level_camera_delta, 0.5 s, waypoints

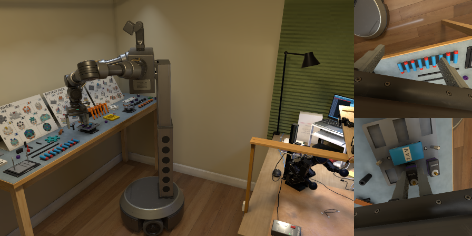R -699 823 2003, 16 99 3, 89 -14 -43, 19. L -621 697 1677, 0 100 0, -79 0 -61, 110. Base. Camera 900, 0 36 93, 100 0 0

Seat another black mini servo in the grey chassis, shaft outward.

R498508500500500500481 L500499501500499500500 B500500500
